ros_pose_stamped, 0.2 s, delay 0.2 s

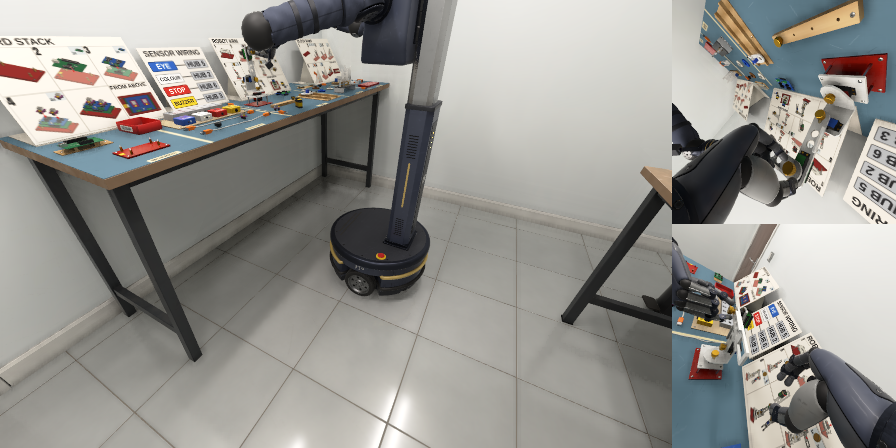R 702 -100 1093, 14 21 -97, 55 80 25, 33, tips 15 23 124, 24 71 125, 6 71 125, -10 40 66, -22 39 59. L 629 111 1070, 100 1 -2, 0 91 42, 14, tips 15 -26 124, 16 -67 125, 6 -43 70, -10 -40 62, -22 -40 57. Base. Camera -370 1203 1127, 39 -73 -55, -88 -48 2
right_pose: {position: {x: 0.7017, y: -0.1002, z: 1.0927}, orientation: {x: 0.293, y: 0.947, z: 0.123, w: 0.037}}
right_gripper: {position: 0.0327}
right_thumb: {thumb_x: 0.0150, thumb_y: 0.0232, thumb_z: 0.1241}
right_index: {index_x: 0.0237, index_y: 0.0712, index_z: 0.1253}
right_middle: {middle_x: 0.0064, middle_y: 0.0707, middle_z: 0.1253}
right_ring: {ring_x: -0.0099, ring_y: 0.0405, ring_z: 0.0661}
right_little: {little_x: -0.0215, little_y: 0.0389, little_z: 0.0594}
left_pose: {position: {x: 0.6293, y: 0.1113, z: 1.0704}, orientation: {x: 0.150, y: 0.698, z: 0.154, w: 0.683}}
left_gripper: {position: 0.0143}
left_thumb: {thumb_x: 0.0152, thumb_y: -0.0260, thumb_z: 0.1245}
left_index: {index_x: 0.0156, index_y: -0.0671, index_z: 0.1252}
left_middle: {middle_x: 0.0065, middle_y: -0.0433, middle_z: 0.0700}
left_ring: {ring_x: -0.0098, ring_y: -0.0403, ring_z: 0.0625}
left_little: {little_x: -0.0216, little_y: -0.0398, little_z: 0.0571}
base: {forward: 0.0000, left: 0.0000, turn_left: 0.000}

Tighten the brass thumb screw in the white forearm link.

right_pose: {position: {x: 0.7015, y: -0.1012, z: 1.0924}, orientation: {x: 0.293, y: 0.947, z: 0.123, w: 0.037}}
right_gripper: {position: 0.0329}
right_thumb: {thumb_x: 0.0151, thumb_y: 0.0230, thumb_z: 0.1241}
right_index: {index_x: 0.0237, index_y: 0.0714, index_z: 0.1253}
right_middle: {middle_x: 0.0065, middle_y: 0.0708, middle_z: 0.1258}
right_ring: {ring_x: -0.0099, ring_y: 0.0405, ring_z: 0.0665}
right_little: {little_x: -0.0211, little_y: 0.0396, little_z: 0.0594}
left_pose: {position: {x: 0.6287, y: 0.1092, z: 1.0701}, orientation: {x: -0.069, y: 0.706, z: -0.073, w: 0.701}}
left_thumb: {thumb_x: 0.0153, thumb_y: -0.0270, thumb_z: 0.1245}
left_index: {index_x: 0.0156, index_y: -0.0676, index_z: 0.1252}
left_middle: {middle_x: 0.0065, middle_y: -0.0433, middle_z: 0.0736}
left_ring: {ring_x: -0.0098, ring_y: -0.0403, ring_z: 0.0651}
left_little: {little_x: -0.0212, little_y: -0.0394, little_z: 0.0591}
